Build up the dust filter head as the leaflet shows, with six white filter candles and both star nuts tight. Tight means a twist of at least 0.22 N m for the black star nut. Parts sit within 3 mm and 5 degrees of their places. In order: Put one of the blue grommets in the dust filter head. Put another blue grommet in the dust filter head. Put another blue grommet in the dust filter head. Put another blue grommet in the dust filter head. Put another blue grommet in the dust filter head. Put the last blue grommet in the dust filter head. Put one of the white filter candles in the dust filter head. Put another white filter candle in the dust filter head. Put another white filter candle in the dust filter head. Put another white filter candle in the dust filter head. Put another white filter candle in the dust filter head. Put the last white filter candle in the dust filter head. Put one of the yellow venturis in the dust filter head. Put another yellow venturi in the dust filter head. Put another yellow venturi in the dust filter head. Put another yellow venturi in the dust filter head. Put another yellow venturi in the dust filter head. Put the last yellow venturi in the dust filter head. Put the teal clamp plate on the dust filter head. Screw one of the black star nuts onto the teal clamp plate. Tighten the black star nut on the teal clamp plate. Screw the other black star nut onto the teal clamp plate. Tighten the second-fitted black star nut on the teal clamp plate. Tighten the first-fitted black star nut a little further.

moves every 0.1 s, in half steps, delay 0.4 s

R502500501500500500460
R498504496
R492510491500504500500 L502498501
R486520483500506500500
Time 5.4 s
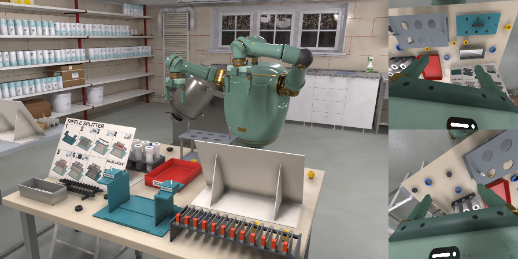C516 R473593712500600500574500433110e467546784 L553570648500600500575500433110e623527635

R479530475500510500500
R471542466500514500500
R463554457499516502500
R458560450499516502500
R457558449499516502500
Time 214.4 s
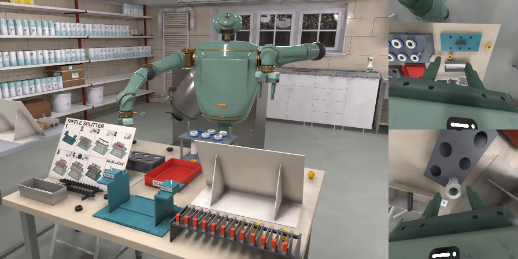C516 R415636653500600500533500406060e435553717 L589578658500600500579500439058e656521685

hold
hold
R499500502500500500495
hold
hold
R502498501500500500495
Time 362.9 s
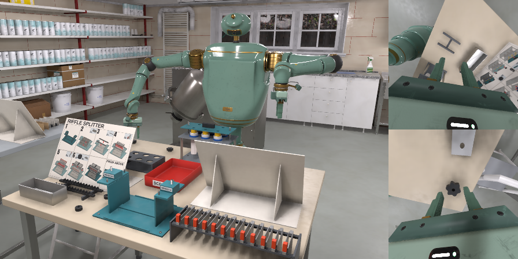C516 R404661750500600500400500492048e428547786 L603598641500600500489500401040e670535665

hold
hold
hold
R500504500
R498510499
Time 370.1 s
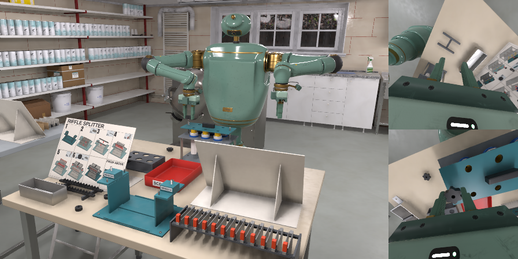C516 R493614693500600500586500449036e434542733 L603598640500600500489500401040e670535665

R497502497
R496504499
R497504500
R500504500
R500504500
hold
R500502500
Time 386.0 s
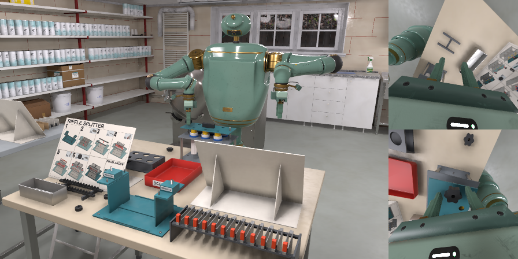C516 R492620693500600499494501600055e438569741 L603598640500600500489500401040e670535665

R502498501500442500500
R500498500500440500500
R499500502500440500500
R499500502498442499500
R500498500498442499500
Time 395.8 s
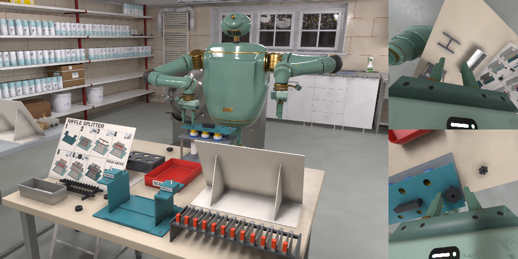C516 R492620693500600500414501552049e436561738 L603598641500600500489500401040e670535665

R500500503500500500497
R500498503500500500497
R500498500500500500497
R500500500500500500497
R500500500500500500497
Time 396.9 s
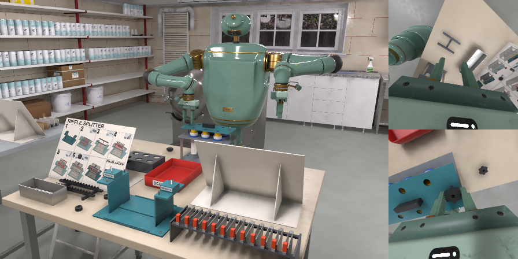C516 R492620693500600500414500551037e436561738 L603598641500600500489500401040e670535665

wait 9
R500500500500506500500
R500500500500520500500
R500500500500528500500
R500500500500526500500
R500500500500518500500
R500500500500512500500
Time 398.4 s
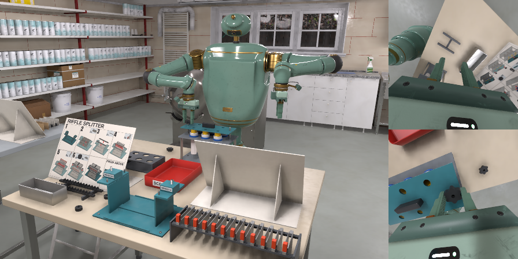C516 R492620693501600500416501555036e435562739 L603598641500600500489500401040e670535665

R500500500500510500500
R499500502500510500500
R499500502500510500500
R499500502500510500500
R500500500500510500500
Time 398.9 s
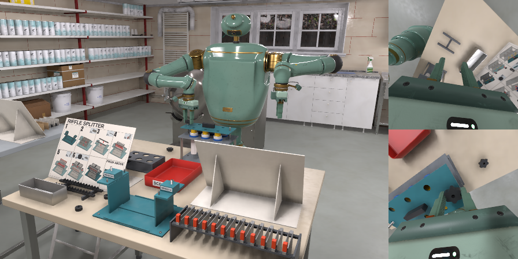C516 R492620693501600499428501570036e436563739 L603598641500600500489500401040e670535665

R500500500500510500500
R500500500500510500500
R500500500500510500500
R500500500500510500500
R499500502500510500500
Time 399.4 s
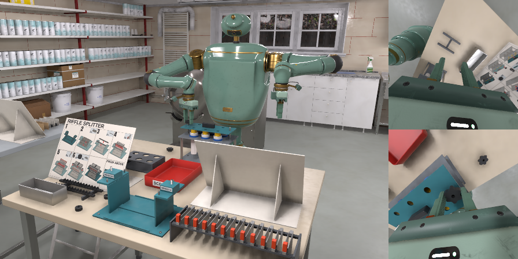C516 R492620693501600499435501576036e436564740 L603598641500600500489500401040e670535665

R499500502500510500500
R500500500500510500500
R500500500500510500500
R500500500500510500500
R500500500500510500500
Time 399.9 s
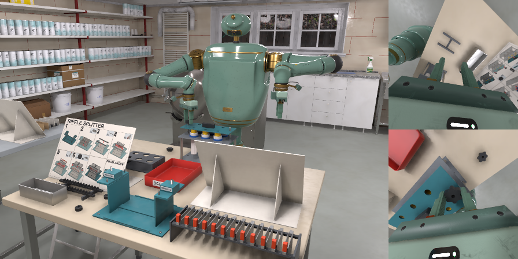C516 R492620693501600499443501582036e436565740 L603598641500600500489500401040e670535665

R499500502500514500500
R499500502500522500500
R499500502500528500500
R500500500500530500500
R500500500501530498500
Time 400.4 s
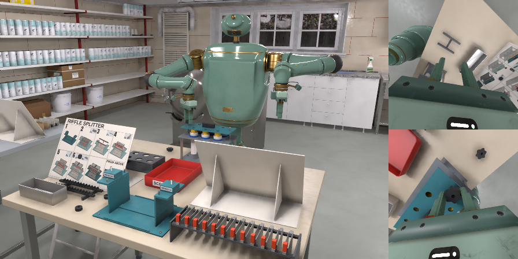C516 R492620693500600499450501587036e436566740 L603598641500600500489500401040e670535665

R502500501501530498500
R500500500500530500500
R499500502500530500500
R499500502502530501500
R500500500502524501500
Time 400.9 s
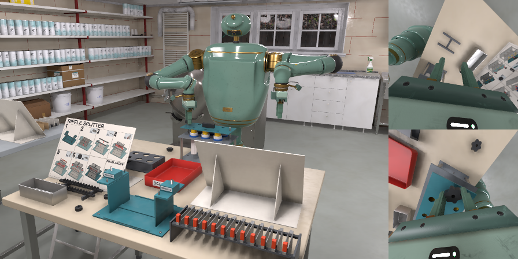C516 R492620693501600500476501597037e437568741 L603598641500600500489500401040e670535665

hold
hold
R500500503500500500500
hold
hold
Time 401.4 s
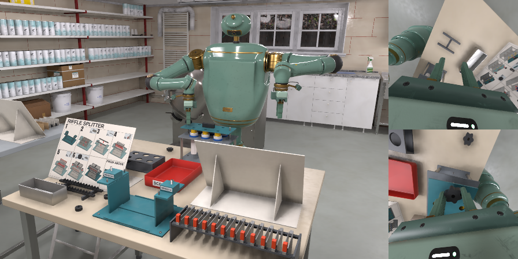C516 R492620693500600500501500600036e438570741 L603598641500600500489500401040e670535665

R502500501500518500500
R500500500500548500500
R500500500501568498500
R500500500501574498500
R500500500500576500500
R500500500500576500500
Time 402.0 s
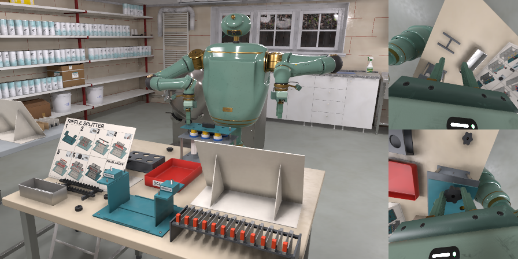C516 R492620693500600500507500600036e438571741 L603598640500600500489500401040e670535665

R500500500501558498500
R502498501500526500500
hold
hold
hold
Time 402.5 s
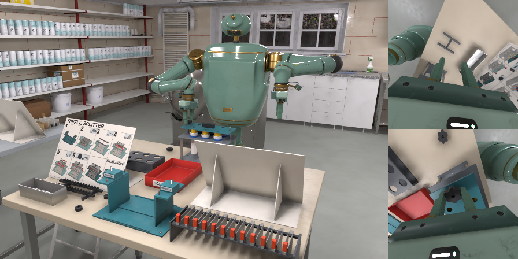C516 R492620693500600500570500572036e441577743 L603598641500600500489500401040e670535665

R502498501500500500519
hold
hold
hold
hold
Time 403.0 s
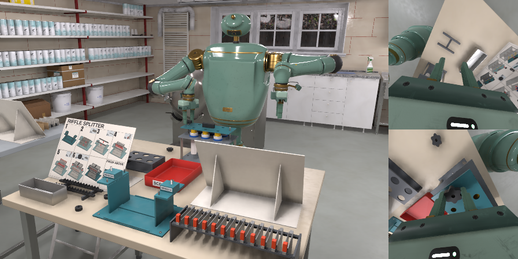C516 R492620693500600500578500563036e441578743 L603598640500600500489500401040e670535665

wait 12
R499500502500486500500
R499500502500462500500
R500500500500446500500
R500500500500440500500
R500498500500440500500
R500498500500440500500
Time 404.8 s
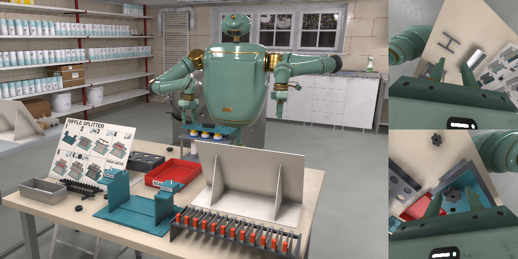C516 R492620693500600500575500566055e441577743 L603598641500600500489500401040e670535665

R499500502497440500500
R499500502497440500500
R499498502500442500500
R500498500500442500500
R501500498500440500500
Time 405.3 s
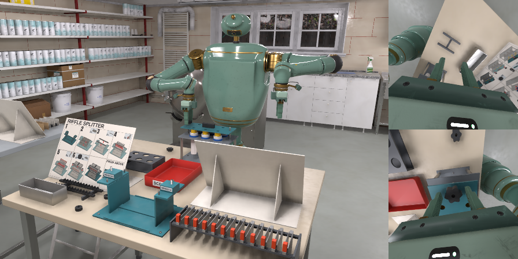C516 R492620693500600500528500596055e439572742 L603598641500600500489500401040e670535665

R502500501500440500500
R502498501500442500500
R502498501500440500500
R500500500500440500500
R499500502500442500500
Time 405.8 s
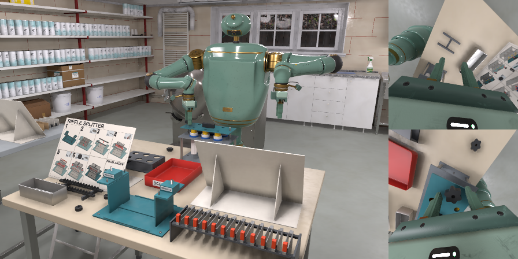C516 R492620693500600499471501596055e437567740 L603598641500600500489500401040e670535665

R499498502500440500500
R500498500498440499500
R500498500498442499500
R502500501499440502500
R502500501499440502500
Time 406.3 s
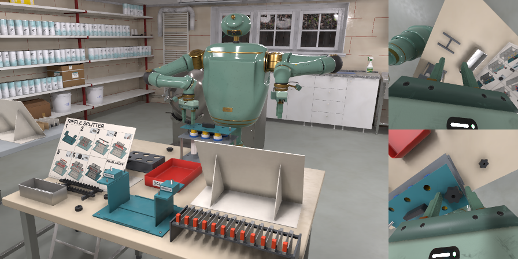C516 R492620693501600500423501564055e436562739 L603598641500600500489500401040e670535665

R500498500500440500500
R499498502500440500500
R499500502500442500500
R500500500500442500500
R500498500500440500500
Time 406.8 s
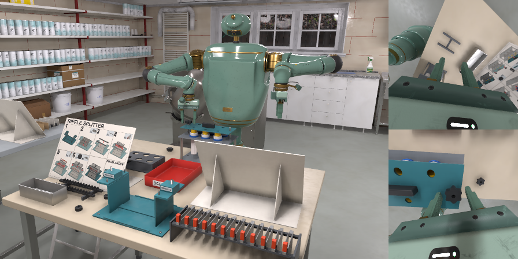C516 R492620693501600499401501511055e435558737 L603598641500600500489500401040e670535665

R500498500500440500500
R500500500500454500500
R500500500500480500500
R502498501500496500500
hold
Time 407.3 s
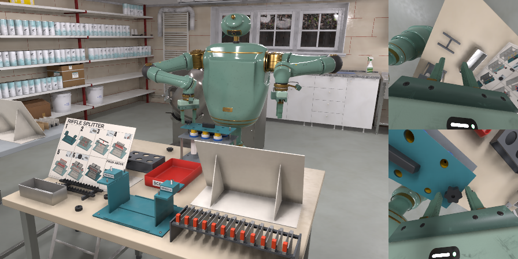C516 R492620693501600500411501455055e434553736 L603598641500600500489500401040e670535665

hold
R499500502
hold
hold
hold
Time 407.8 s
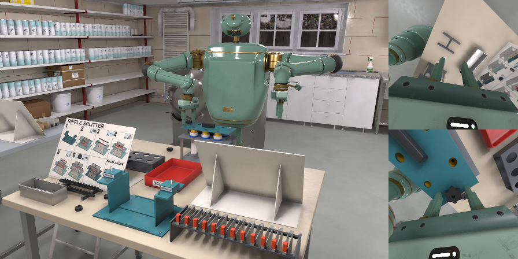C516 R492620693501600500422501437055e434551735 L603598641500600500489500401040e670535665

R500500500500500500497
hold
R502500501500500500497
hold
R500498500500500500497
hold
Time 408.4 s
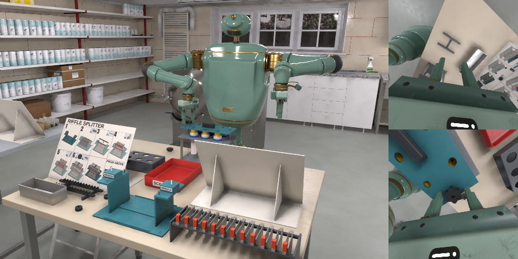C516 R492620693501600500422501437052e434551735 L603598641500600500489500401040e670535665

R500500500500500500497
hold
R500500503500500500497
hold
R500498500500500500497
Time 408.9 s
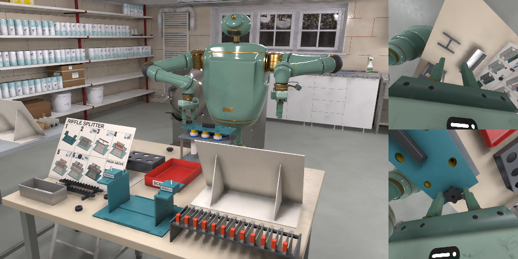C516 R492620693501600500422501437043e434551735 L603598641500600500489500401040e670535665

hold
R500500500500500500497
hold
R500500500500500500497
hold
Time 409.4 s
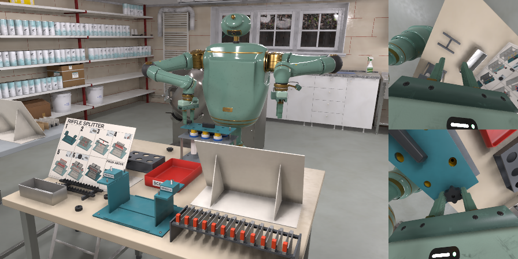C516 R492620693501600500422501437038e434551735 L603598641500600500489500401040e670535665

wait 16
R500500500498518499500
R500500500500550500500
R500500500500570500500
R500500500500564500500
R500500500500544500500
R499498502500530500500
R499498502500526500500
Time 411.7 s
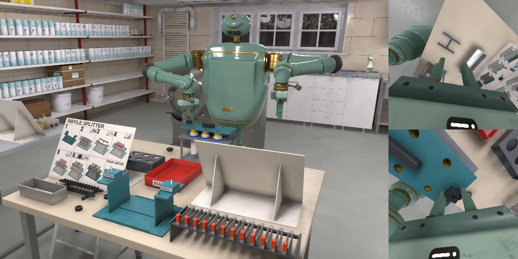C516 R492620693501600500409501458037e434553736 L603598641500600500489500401040e670535665

R500498500500526500500
R502498501500526500500
R502498501500526500500
R502498501500524500500
R502498501500524500500
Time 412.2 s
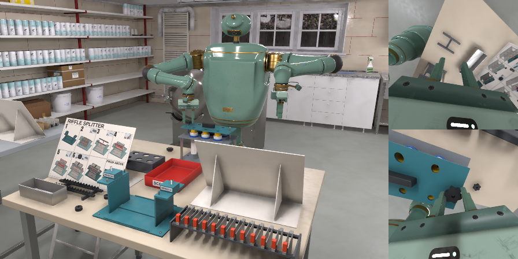C516 R492620693501600499400501495036e435556737 L603598640500600500489500401040e670535665

R500498500501526498500
R500498500500526500500
R500498500500526500500
R502498501498526499500
R502498501500526500500
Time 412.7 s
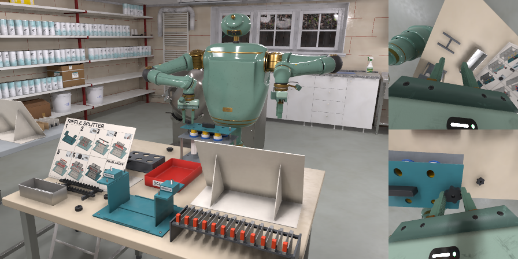C516 R492620693501600499402501520036e435558738 L603598641500600500489500401040e670535665

R502500501500524500500
R502500501500524500500
R502500501500526500500
R502500501501526498500
R502500501501538498500
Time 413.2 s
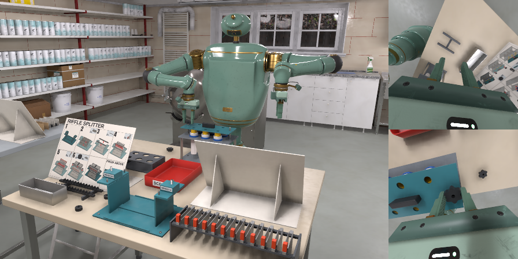C516 R492620693500600499410501544037e435560738 L603598640500600500489500401040e670535665

R502500501500558500500
R500500500500572500500
R500500500500578500500
R500500500500578500500
R502500501500576500500
